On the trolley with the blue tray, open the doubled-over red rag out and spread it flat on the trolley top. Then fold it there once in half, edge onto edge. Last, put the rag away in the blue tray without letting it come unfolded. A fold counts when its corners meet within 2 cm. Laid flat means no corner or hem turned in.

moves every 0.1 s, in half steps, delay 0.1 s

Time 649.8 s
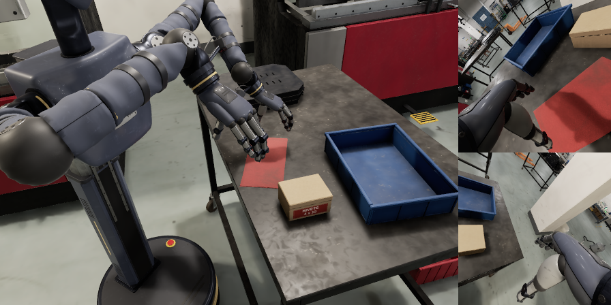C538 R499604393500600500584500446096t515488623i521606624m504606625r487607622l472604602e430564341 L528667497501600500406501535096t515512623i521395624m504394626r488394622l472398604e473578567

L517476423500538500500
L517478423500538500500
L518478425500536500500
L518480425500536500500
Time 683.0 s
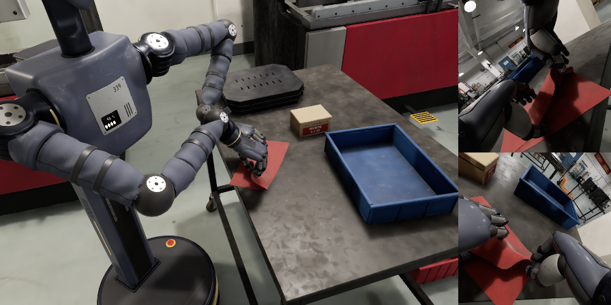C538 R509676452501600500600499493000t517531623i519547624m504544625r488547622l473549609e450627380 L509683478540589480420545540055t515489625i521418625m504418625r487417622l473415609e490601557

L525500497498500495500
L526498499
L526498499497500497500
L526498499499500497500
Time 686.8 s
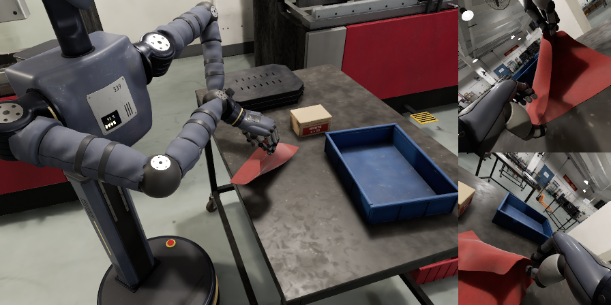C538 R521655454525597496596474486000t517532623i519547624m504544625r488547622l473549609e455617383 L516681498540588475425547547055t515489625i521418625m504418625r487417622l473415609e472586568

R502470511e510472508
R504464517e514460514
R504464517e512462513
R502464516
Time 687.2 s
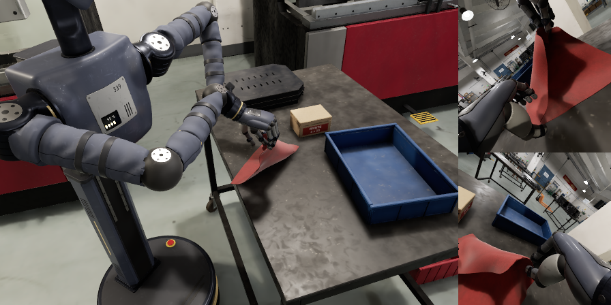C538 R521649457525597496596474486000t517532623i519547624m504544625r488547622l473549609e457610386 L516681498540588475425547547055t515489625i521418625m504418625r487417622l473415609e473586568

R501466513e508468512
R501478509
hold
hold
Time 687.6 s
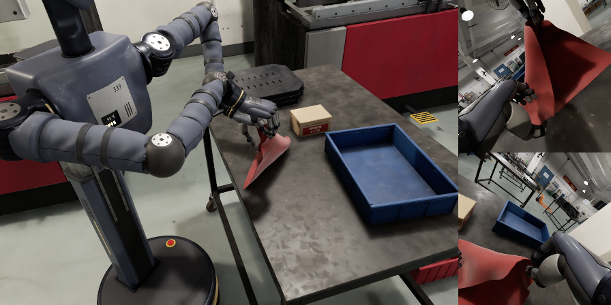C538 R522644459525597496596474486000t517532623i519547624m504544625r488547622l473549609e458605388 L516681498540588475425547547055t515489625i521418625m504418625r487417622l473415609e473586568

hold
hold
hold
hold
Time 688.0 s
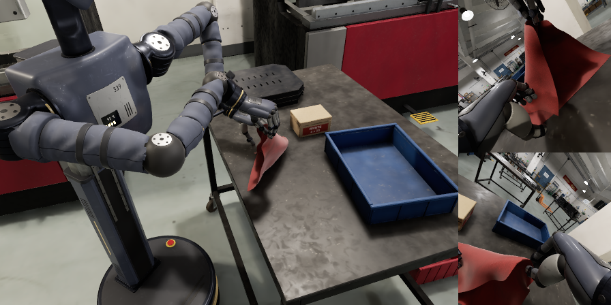C538 R522644459525597496596474486000t517532623i519547624m504544625r488547622l473549609e458606388 L516681498540588475425547547055t515489625i521418625m504418625r487417622l473415609e473586568

hold
hold
hold
hold
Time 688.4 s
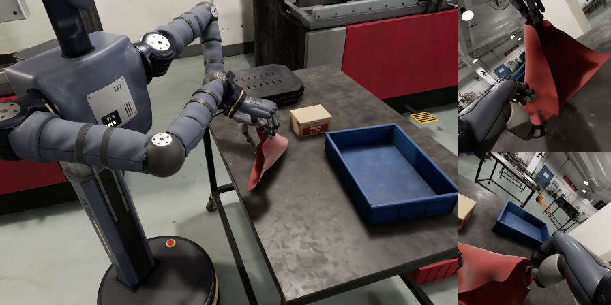C538 R522644459525597496596474486000t517532623i519547624m504544625r488547622l473549609e458606388 L516681498540588475425547547055t515489625i521418625m504418625r487417622l473415609e473586568

hold
hold
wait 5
L495498496492490499500t500502500i500498500m500498500r500498500l500498500
L490498492484480498500
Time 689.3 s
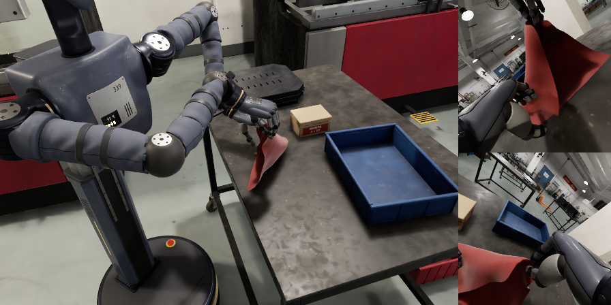C538 R522644459525597496596474486000t517532623i519547624m504544625r488547622l473549609e458606388 L516681498540588475425547546055t515489625i521418625m504418625r487417622l473415609e473587568

L489500489482476497500i500498500
L491500490484476498500
L490500492484476498500
L490500492484476498500
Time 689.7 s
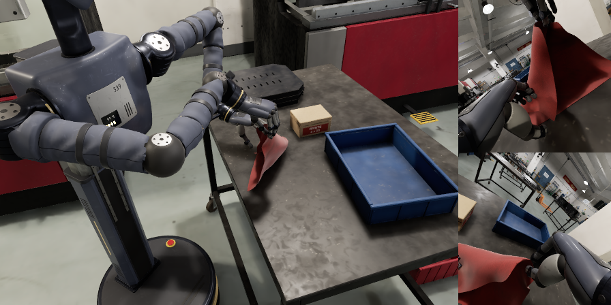C538 R522644459525597496596474486000t517532623i519547624m504544625r488547622l473549609e458606388 L514681496546584471419553526059t515490625i521416625m504416625r487415622l472413609e480593565

L491500490482476497500
L489500489482476497500
L489500489484476498500e524542477
L491500490484476498500
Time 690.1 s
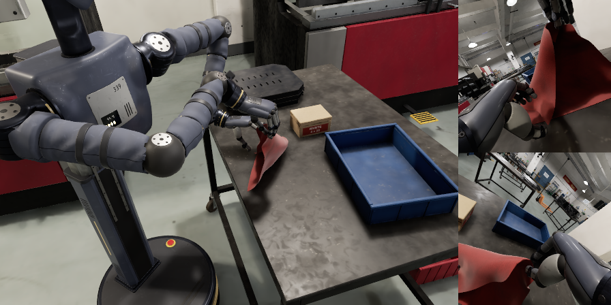C538 R522644459525597496596474486000t517532623i519547624m504544625r488547622l473549609e458606388 L512681494553579469418557504059t515490625i521416625m504416625r487415622l472413609e486601560

L489500489484476498500
L490498488482476495500
L492500488482476495500
L494500489484478498500e508542479
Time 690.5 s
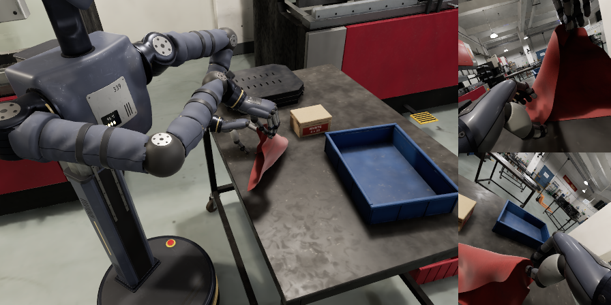C538 R522644459525597496596474486000t517532623i519547624m504544625r488547622l473549609e458606388 L510680491560574469420557481059t515490625i521416625m504416625r487415622l472413609e490611554

L494500489484478498500e499544485
L494500489484476498500e498546484
L499502485485480499500e496542483
L506504479490486498500
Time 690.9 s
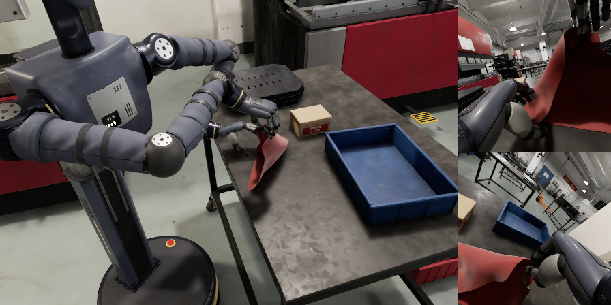C538 R522644459525597496596474486000t517532623i519547624m504544625r488547622l473549609e458606388 L509680489566569471426555461059t515490625i521416625m504416625r487415622l472413609e490620551

L519504477
L531504480498498499500e499508497
L538504489e492498510
L537502499
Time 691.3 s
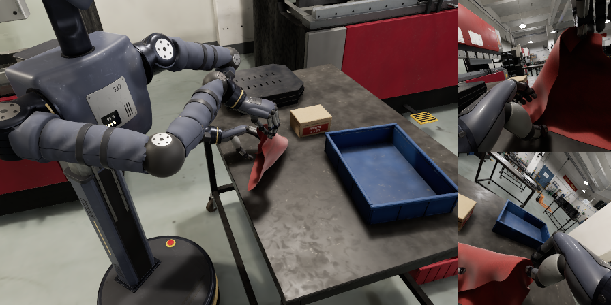C538 R522644459525597496596474486000t517532623i519547624m504544625r488547622l473549609e458606388 L514681485568568472428554456059t515490625i521416625m504416625r487415622l472413609e490623550

L525498503
hold
hold
L498500499
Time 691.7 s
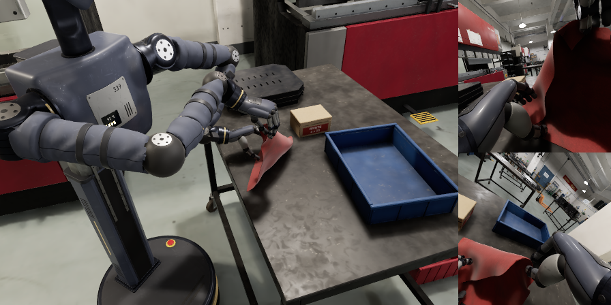C538 R522644459525597496596474486000t517532623i519547624m504544625r488547622l473549609e458606388 L518681485568568472428554456059t515490625i521416625m504416625r487415622l472413609e490621551

hold
hold
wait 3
L480496501
R499502497 L463492501e484512509
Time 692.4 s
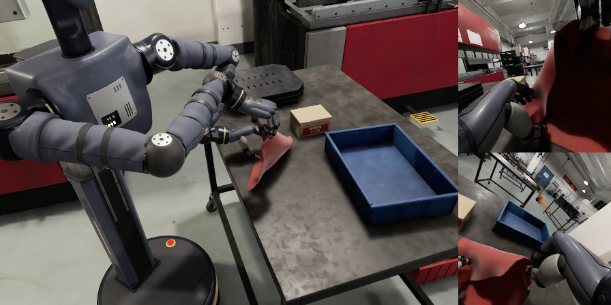C538 R522644459525597496596474486000t517532623i519547624m504544625r488547622l473549609e458606388 L517681485568568472428554456059t515490625i521416625m504416625r487415622l472413609e489622551

R491508484 L460492499503504499500e478514513
R482516468500504500500 L464492499506508500500e480506514
R480520458 L477494498513514501500
R480520456500504500500 L490496498517518500500
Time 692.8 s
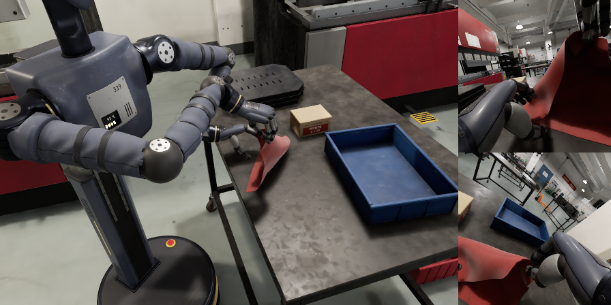C538 R519647453526597496595474484000t517532623i519547624m504544625r488547622l473549609e457607382 L509680485566570472426556463059t515490625i521416625m504416625r487415622l472413609e486623553

R482522459500506500500 L496496499519522501500
R481524461 L496496499519522501500
R480526462500504500500 L494496498519522501500
R478528464499506502500 L494496498519522501500
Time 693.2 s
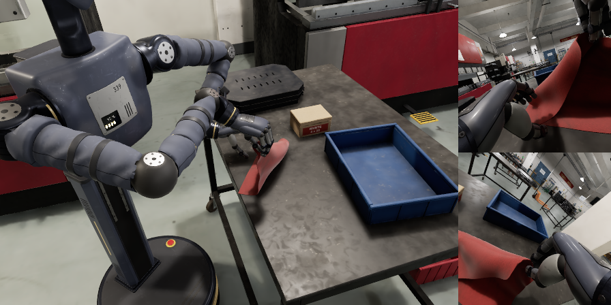C538 R515652444526597495595474481000t517532623i519547624m504544625r488547622l473549609e454610374 L508679485561574472421559484059t515490625i521416625m504416625r487415622l472413609e486617556

R477528465 L497496497519522501500
R481530467501504503500 L497498497519522501500
R480534469500504504500e482526474 L497498497519522501500
R478536472500506504500 L497496497519522501500
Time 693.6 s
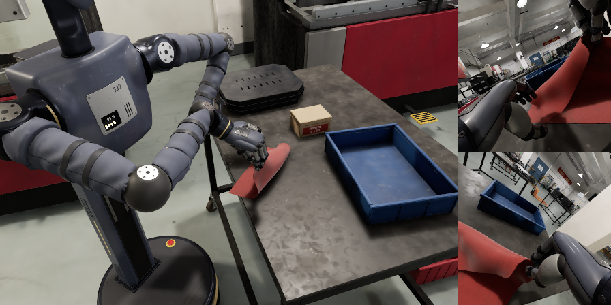C538 R510659437523597494594476477000t517532623i519547624m504544625r488547622l473549609e451614368 L508679484556578473420559506059t515490625i521416625m504416625r487415622l472413609e485610559

R478536472e480532479 L497496497519522501500
R478536472501504503500e480528479 L496496499519522501500
R478536472500504504500e484514479 L498496499519522501500
R481532476500504504500e490502481 L497496497518522503500
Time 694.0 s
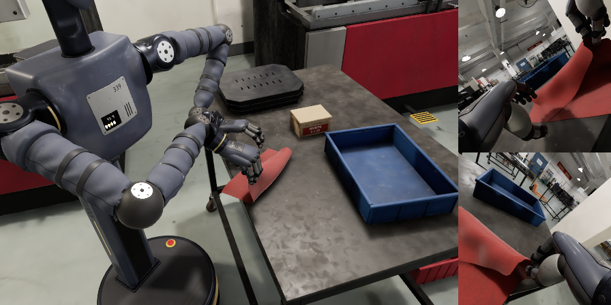C538 R506666431521598494594478474000t517532623i519547624m504544625r488547622l473549609e447619363 L507678484551582476422556527059t515490625i521416625m504416625r487415622l472413609e484602561

R489520485 L499498497510514502500
R496508494500502500500
L500500500500500500500
hold
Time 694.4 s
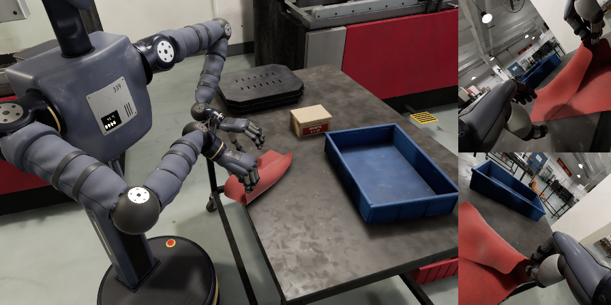C538 R504669429520598494594479473000t517532623i519547624m504545625r488547622l473549609e446619362 L507678483549584477424554535059t515490625i521416625m504416625r487415622l472413609e484600562

hold
hold
hold
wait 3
R505468498500504500500e511472500
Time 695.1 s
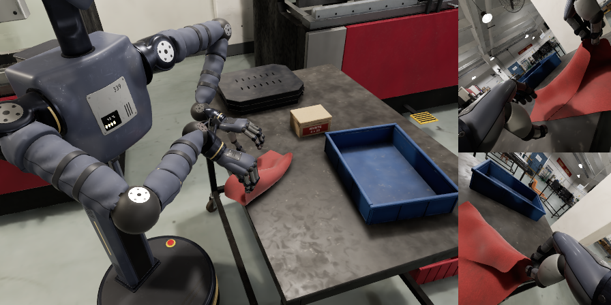C538 R504669429520598494594479473000t517532623i519547624m504545625r488547622l473549609e446619362 L506678483549584477424554535059t515490625i521416625m504416625r487415622l472413609e484600562

R510436497501506498500
R514424497499508497500
R514426497498508499500
R514424497498508499500e515450506
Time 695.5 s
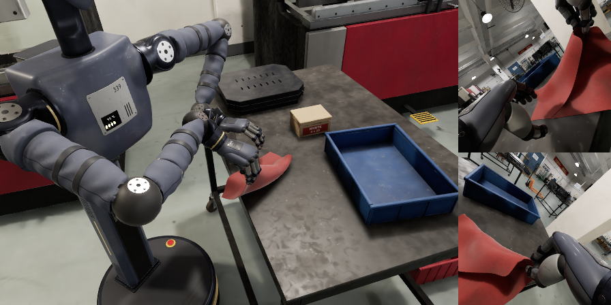C538 R506657429521597493592478468000t517532623i519547624m504545625r488547622l473549609e450610363 L506678483549584477424554535059t515490625i521416625m504416625r487415622l472413609e484600562

R513426494501508498500e513448505 L504496501501502498500
R515426489501508498500e509446499 L528482504498512495500
R516428485499510497500e508434501 L557464509495524492500
R518428481498514499500e509426505 L566454506495532492500
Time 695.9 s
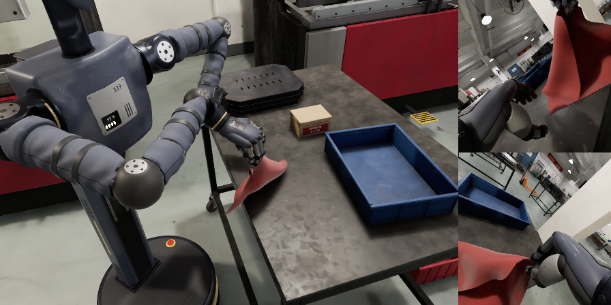C538 R510641427522597491590477463000t517532623i519547624m504545625r488547622l473549609e452597363 L511675484550582473427557539059t515490625i521416625m504416625r487415622l472413609e482592563

R517430479498518499500e504420506 L562454500494532493500
R518432475500524500500e502418511 L546462492485520499500
R520434469498530499500e500420517 L530470484477506504500
R522438466498532499500e497428520 L517478477471496508500
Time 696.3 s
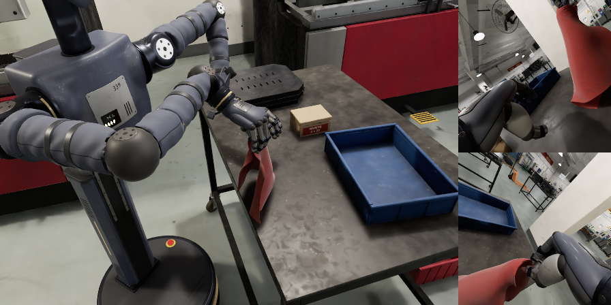C538 R514626422520597487583476449000t517532623i519547624m504545625r488547622l473549609e453580366 L522667483546578458437562546059t515490625i521416625m504416625r487415622l472413609e479584565

R523438464500532500500e497440520 L512478475468490511500
R521440461500532500500e495450518 L507482471467488513500
R522440459499530497500e493448519 L504482467467488513500
R523440457499530497500e492452521 L503484465467488513500
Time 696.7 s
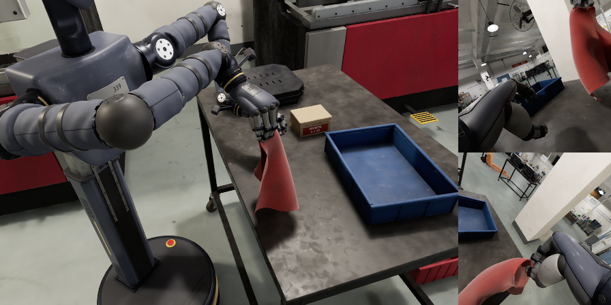C538 R518613413517597482568475431000t517532623i519547624m504545625r488547622l473549609e451568370 L525662476543570443429565526059t515490625i521416625m504416625r487415622l472413609e481588564

R522442459498530499500 L501484464468488511500
R519444460500530500500 L501484464468488511500
R521448463500528500500e494460528 L502484462467488513500
R517456468498522499500e494462528 L500484461467488513500
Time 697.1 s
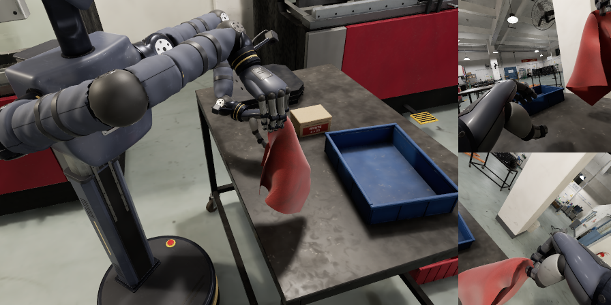C538 R523600405513597479551475418000t517532623i519547624m504545625r488547622l473549609e450560375 L525658468543559431421562504059t515490625i521416625m504416625r487415622l472413609e484596562

R512462475498518499500 L500484461467490513500
R510470478498516499500 L500484461469490514500
R512474481499514497500 L502484462469488514500
R507484488501508498500 L501486464470488512500e506554483
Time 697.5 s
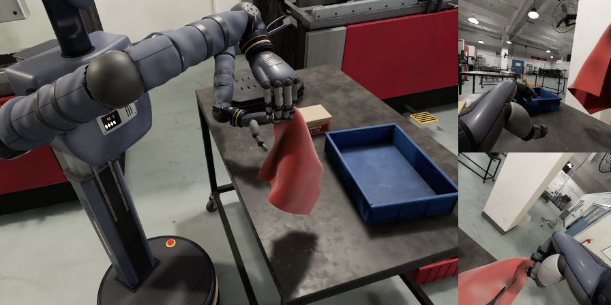C538 R526593399510597476539474412000t517532623i519547624m504545625r488547622l473549609e450557380 L525654459543545422416552483059t515490625i521416625m504416625r487415622l472413609e488605558

L499488463470490510500e491566490
L498488465470490512500e480574490
L498484465470488512500e480576486
L499488474477492508500e483556487
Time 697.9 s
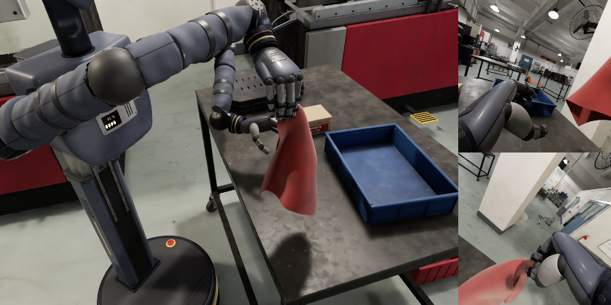C538 R526591398510597476537474411000t517532623i519547624m504545625r488547622l473549609e450557380 L526651451546531417414538466059t515490625i521416625m504416625r487415622l472413609e485620555

Le491524495
hold
hold
hold
